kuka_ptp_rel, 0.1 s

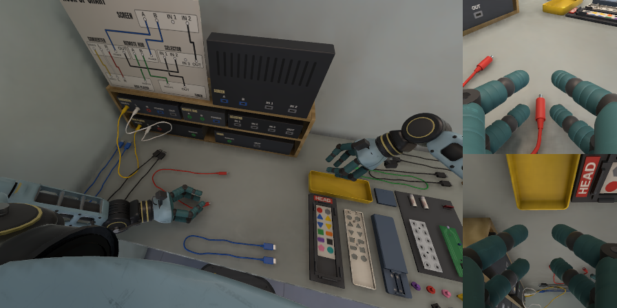R joints 65 52 -74 85 104 -72 -159, 512 -193 920, -4 50 -86, -100 -8 0, 20, tips 19 -18 131, 19 18 131, -19 18 131, -19 -18 131. L joints 41 84 -112 118 -127 -35 -103, 306 188 846, 56 -77 -31, -81 -59 0, 19, tips 19 18 132, 19 -17 131, -19 -17 131, -19 18 131. Torso joints 731. Base. Head 17 54. Camera 122 22 1421, 55 17 -81, 29 -96 0

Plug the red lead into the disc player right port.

R: GRIP(20.4)
L: PTP_REL {A1 -0.24, A2 -0.70, A3 0.06, A4 -0.49, A5 0.54, A6 -0.12, A7 -0.51}
L: GRIP(18.6)
L: SET_thumb({thumb_x 0.0, thumb_y -0.1, thumb_z -1.2})
